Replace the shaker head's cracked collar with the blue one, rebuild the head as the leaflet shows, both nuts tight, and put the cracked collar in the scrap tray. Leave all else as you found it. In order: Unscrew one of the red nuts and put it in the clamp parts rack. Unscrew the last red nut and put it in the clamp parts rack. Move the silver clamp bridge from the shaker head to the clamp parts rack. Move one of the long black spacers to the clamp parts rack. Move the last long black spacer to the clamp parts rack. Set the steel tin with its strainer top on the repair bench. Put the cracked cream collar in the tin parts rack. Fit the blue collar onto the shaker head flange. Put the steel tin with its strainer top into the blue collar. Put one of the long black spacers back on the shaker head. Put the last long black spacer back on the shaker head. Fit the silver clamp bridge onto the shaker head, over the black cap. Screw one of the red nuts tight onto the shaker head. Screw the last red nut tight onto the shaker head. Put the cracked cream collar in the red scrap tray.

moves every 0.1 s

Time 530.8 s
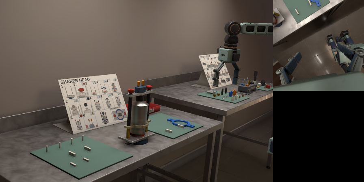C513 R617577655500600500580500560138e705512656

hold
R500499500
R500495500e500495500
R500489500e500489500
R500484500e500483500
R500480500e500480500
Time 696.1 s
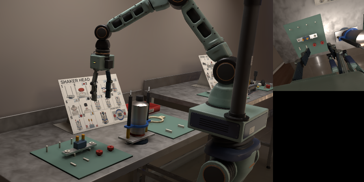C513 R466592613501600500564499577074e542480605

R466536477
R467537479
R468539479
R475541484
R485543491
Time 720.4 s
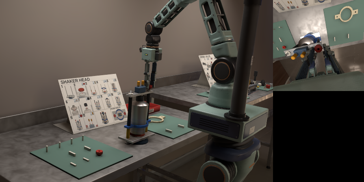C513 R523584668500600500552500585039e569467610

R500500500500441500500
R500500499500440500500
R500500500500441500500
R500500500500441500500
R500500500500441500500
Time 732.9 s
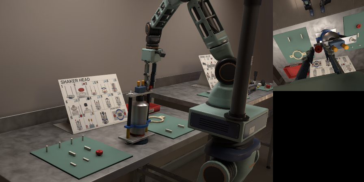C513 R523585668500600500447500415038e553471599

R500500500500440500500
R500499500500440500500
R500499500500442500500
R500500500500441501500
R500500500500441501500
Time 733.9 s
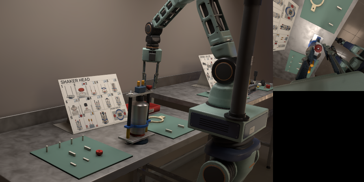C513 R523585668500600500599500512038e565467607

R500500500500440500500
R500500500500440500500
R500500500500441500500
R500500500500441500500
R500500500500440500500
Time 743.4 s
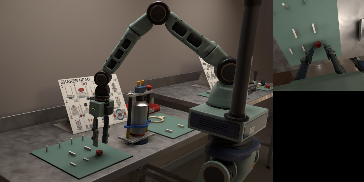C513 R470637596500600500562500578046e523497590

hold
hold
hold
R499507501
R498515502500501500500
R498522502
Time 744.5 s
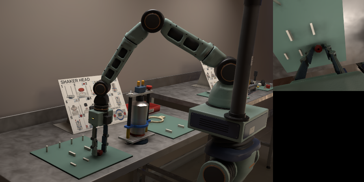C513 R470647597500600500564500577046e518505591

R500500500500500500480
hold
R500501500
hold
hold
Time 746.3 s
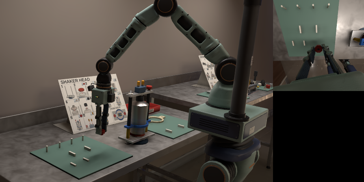C513 R471621599499600500538500593031e532487594

R510452513500449499500
R510454513500445499500
R510455513500445499500
R509455513500445499500
R510456513499445499500
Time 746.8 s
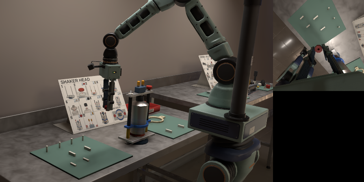C513 R476595606499600501442499582031e549475603

R511457515499444499500
R513461517500446500500
R515467521500444500500
R519475524500445499500
R523483531500444499500
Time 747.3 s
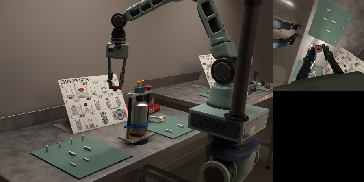C513 R484575617499600500400500491031e564468609

R526491535500445499500
R529496538500445500500
R530501539500447500500
R525506534500456500500
R518511525500466499500e513506521
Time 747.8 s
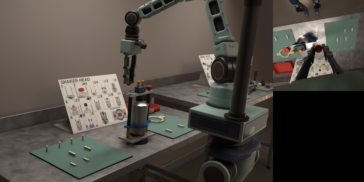C513 R498574637499600500451499413031e576467616

R510514513500481499500e509509523
R504514505500494500500e504508519
R500509500e501505510
hold
R500500500
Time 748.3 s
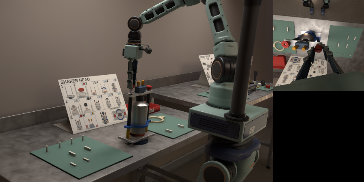C513 R501579640500600500467500406031e578470624

hold
hold
hold
hold
R501502500
R501504500e501503506
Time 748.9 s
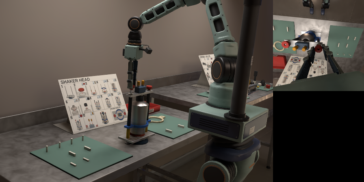C513 R501580640500600500467500406031e578470624

R500505500e501505509
R500505500500499500500e501505509
R500506500e501505508
R501506500e501505508
R501506500e501505508
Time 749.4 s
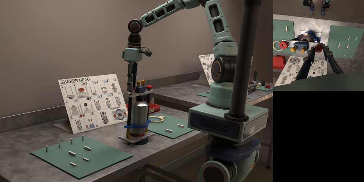C513 R501583640500600500467500405031e579473629

R501505500e500505508
hold
hold
R501502500500524499505
R501502500500548499500
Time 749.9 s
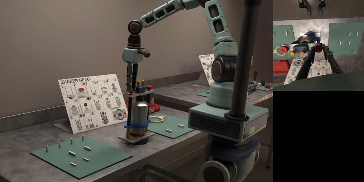C513 R500584640500600500446500416031e578473630

R501502500500558500500
R502502500500559500500
R502502501500560499500
R502502501500562499500
R502502501500560499500
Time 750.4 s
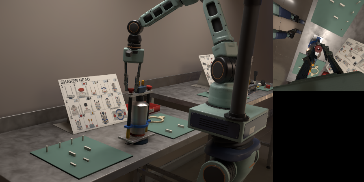C513 R500584640499600500401499511031e574469620

R502502501500561499500
R503502501500560499500
R503502501500561499500
R503502501500560499500
R503502500500561499500
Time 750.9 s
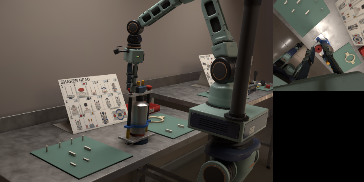C513 R500584640499600501467499594031e570467613

R503502500499561499500
R503502500499560499500
R503502500499560499500
R503502500499560499500
R503502499499560499500
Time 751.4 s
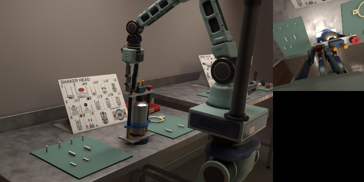C513 R500584641499600500570500571031e567467607

R503502499500561499500e496500494
R503502499500562499500
R503502499499560500500
R503502499499560500500
R502502499500561499500
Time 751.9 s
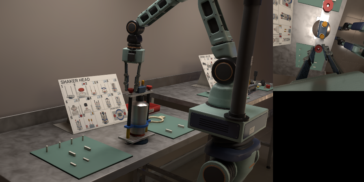C513 R500584641499600500594501467031e565466604

R502502499500560499500
R502502499500561499500
R502502499500561500500
R502502499500560500500
R501502499499561499500
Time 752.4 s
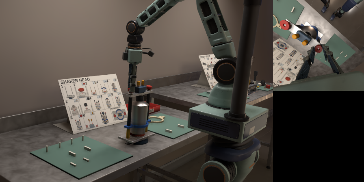C513 R500584640499600500522501402031e562466599

R501502500499558499500
R501501500500544499500
R501501500500529500500
R502502500500522500500e494501493
R502502500500521499500e484504479
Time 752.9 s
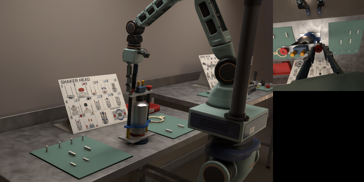C513 R500584640499600500447500415031e559467595

R502502500500521499500e474509468
R502502500500519499500e473511466
R502501500501511499500
R502501500501504499500
hold
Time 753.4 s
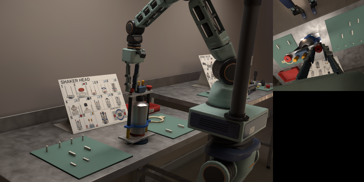C513 R500584640500600500430500428031e551470583

hold
R500500500500500500500
hold
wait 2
R501501500500484500510
R501501500500467499507
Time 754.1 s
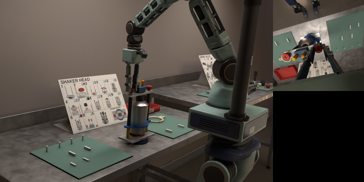C513 R501584640500600500437500422033e552470584

R501501501500453500500
R500500500500444500500
R500500500500441500500
R499500500500441500500
R499500500499440500500
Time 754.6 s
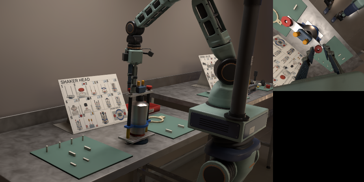C513 R501584640500600500542500409038e556468590

R500499500499440500500
R500500500500440500500
R500500500500441500500
R500500500500440500500
R500500500499441500500
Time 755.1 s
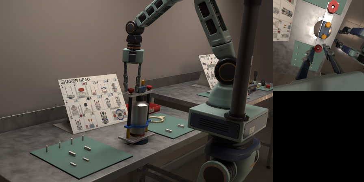C513 R501584640500600500600500500038e559467595

R500500500499441500500
R500500500500441500500
R500500500500441500500
R500500500500441500500
R500500500499440500500
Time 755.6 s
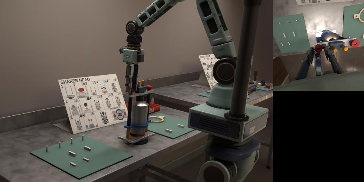C513 R501584640500600500543500590038e562466600

R500500500499441500500
R500500500500441500500
R500500500500441500500
R500500500500440500500
R500500500500440500500
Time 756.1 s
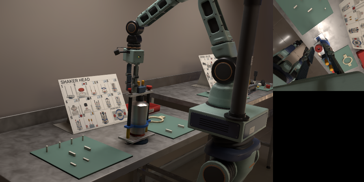C513 R500584640500600500438500578038e565466605

R500501500500440500500
R500501500500441500500
R500500500499441500500
R500499500499440500500
R500500500500441500500e504501505
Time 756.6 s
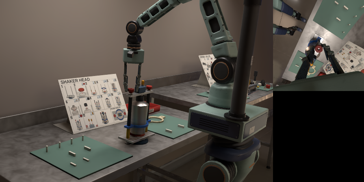C513 R501584640500600500403500477038e568467610

R500500500500440500500
R500500499500441500500
R500500500500445501500
R500500500500466501500
R500500500500487500500
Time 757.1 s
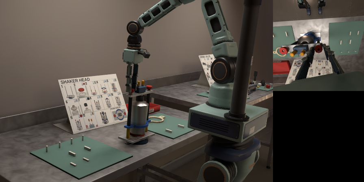C513 R501584640500600500454500411038e570468613

hold
hold
R500500500500516500489
R499500500500534500500
R499500500500547500500
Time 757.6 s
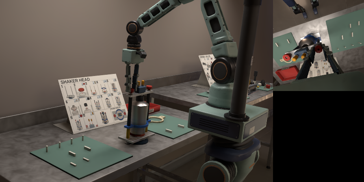C513 R500584640500600500428500431031e569467612

R500500500500555500500
R500500500500559500500
R500500500500560500500
R501500500500560500500
R501500500500559500500
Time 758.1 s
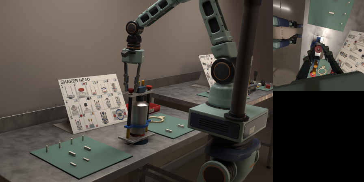C513 R500584640500600500406500534030e567467608

R501500500500560500500
R501500500500560500500
R502500500500560499500
R502500500500560499500
R502500499500559499500
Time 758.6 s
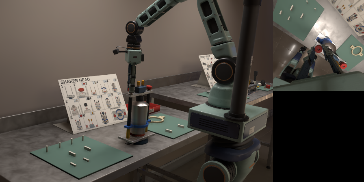C513 R500584640500600500490500599030e564467603

R502500499500559499500
R502500499500559499500
R502500499500559499500
R502500498500560499500
R502500498500560500500
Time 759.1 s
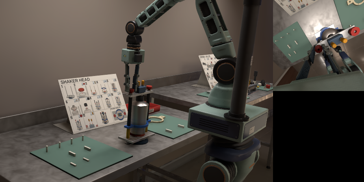C513 R500584641500600500586500552030e561467599

R502500498500559500500
R501500498500559499500
R501500498499560499500
R501500498499559500500
R500500498500559500500
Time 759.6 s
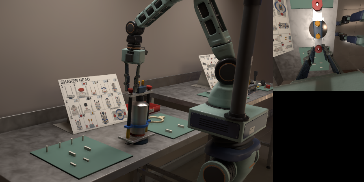C513 R500585641500600500590500456030e559467595

R500500498500560500500
R500500498500559500500
R500500498500560500500
R500500498500559500500
R499500499500560500500
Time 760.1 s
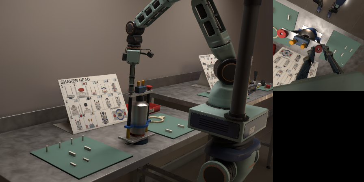C513 R501585640500600500488500401030e555468589

R499500499500560500500
R500500499500556500500e485507482
R500500499500535500500
R500500500500513500500
hold
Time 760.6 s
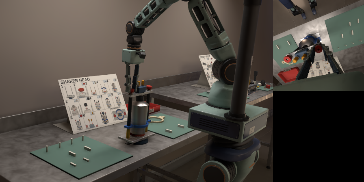C513 R500585640500600500430500429030e550470583

hold
R500500500500484500510e496502495
R500500500500466500508
R500500500500453500500
R500500501500445500500
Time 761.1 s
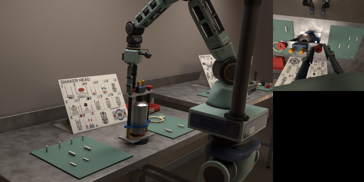C513 R500585640500600500477500403039e551470584

R500500500500441500500
R500500499500441500500
R500500500500440500500
R500500501499440500500
R500500500499440500500
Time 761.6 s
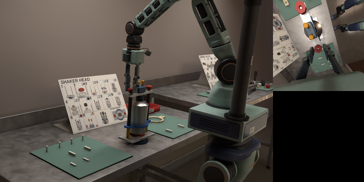C513 R500585640500600500577500437039e555468591

R500499500500440500500
R500499500500439500500
R500500500500439500500
R500501500500441500500
R500500500499441500500
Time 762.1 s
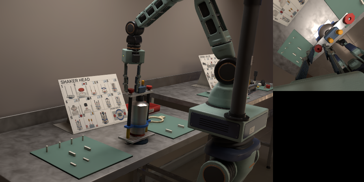C513 R500585640500600500590500543039e559467596

R500500500499441500500
R500500500500440500500
R500500499500441500500
R500500500500441500500
R500500501500441500500
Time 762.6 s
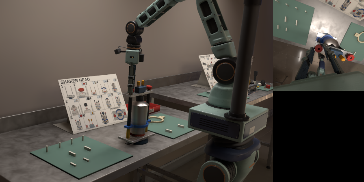C513 R500585640500600500501500600039e562466601

R500500500500440500500
R500500500500440500500
R500500500500440500500
R500500500499440500500
R501500500500440500500
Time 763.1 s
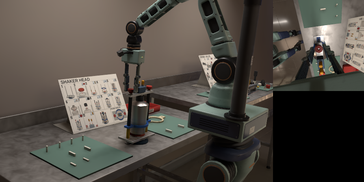C513 R500585640500600500410500543039e565467606

R500500500500441500500
R500500500500441500500
R500500500500442500500
R500500500500440500500
R500500500500440500500
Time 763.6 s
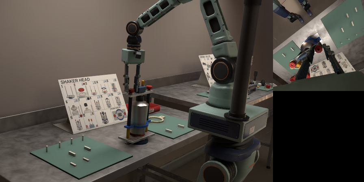C513 R500585640500600500422500437039e568467611

R500500500500444500500
R500500500500466500500
hold
hold
R500500500499500500500
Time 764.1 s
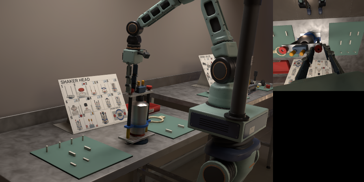C513 R500585640500600500454500411039e570468613

hold
hold
R500500500500516500489
R500500500501534500500
R500500500501547500500
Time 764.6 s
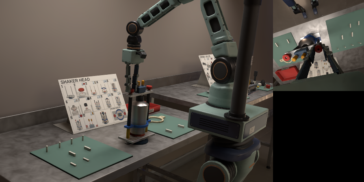C513 R500585640500600500427500431031e569467612

R500500499500555500500
R500500500500558500500
R500500500500560500496
R501500500500560500500
R501500500500560500500
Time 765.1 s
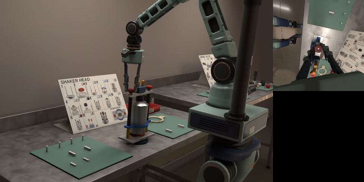C513 R500585640500600500406500533030e566467607

R501500500500560500500
R501500499500560500500
R501500499500560500500
R501500499500559500500
R501500499500559500500
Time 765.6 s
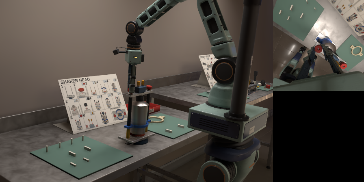C513 R500585640500600500489500599030e564466603

R501500499500559500500
R501500499500560500500
R501500499500559500500
R501500499500560500500
R501500499500560500500
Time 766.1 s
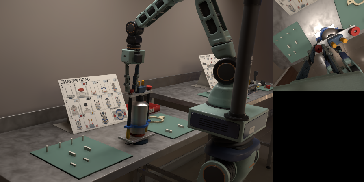C513 R500585640500600500585500552030e561467599

R501500498500559500500
R501500498500560500500
R501500498500560500500
R501500498499559500500e491502489
R501500498500559500500
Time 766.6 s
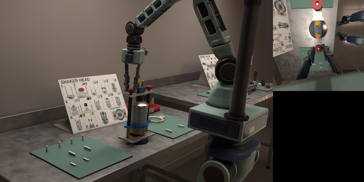C513 R500585640500600500584500446030e558467594

R500500498500560500500
R500500498500560500500
R500500499500560500500
R500500499500559500500
R500500499500561500500
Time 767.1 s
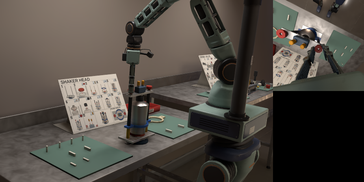C513 R500585640500600500487500401030e553469588

R500500499500560500500
R500500499500555500500e485508482
R500500499500535500500
hold
hold
